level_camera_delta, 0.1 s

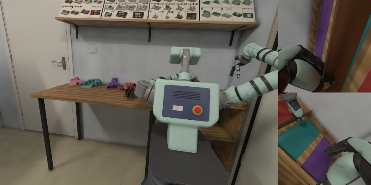R 697 110 983, 0 100 0, 14 0 99, 81, tips 13 -10 103, 18 89 104, 3 89 105. L 569 290 1259, 13 83 55, -99 5 15, 1, tips 12 -31 104, 17 -45 105, 4 -46 105. Base. Camera 1158, 2 27 96, 100 -6 0

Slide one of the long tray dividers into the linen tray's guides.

R500500500500500500500 L501502499502500500499t502486495i500509496m500505497 B500500500
